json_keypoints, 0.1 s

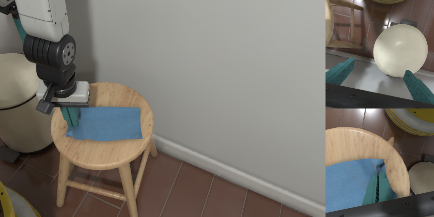R 475 -188 472, 0 -1 -100, -44 90 0, 2. L 591 75 577, 0 0 -100, 0 100 0, 110. Camera 175 -505 1114, 57 14 -81, 38 -92 11
{"right": {"points": [475.2, -187.4, 591.5, 480.0, -198.1, 471.6, 470.3, -178.1, 471.5]}, "left": {"points": [591.0, 75.2, 697.5, 590.8, 140.4, 577.6, 590.8, 10.4, 577.4]}}

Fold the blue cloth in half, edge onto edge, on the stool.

{"right": {"points": [480.2, -196.7, 615.0, 484.3, -206.5, 495.1, 475.4, -188.1, 495.0]}, "left": {"points": [590.7, 75.3, 697.6, 590.6, 140.4, 577.7, 590.6, 10.4, 577.6]}}
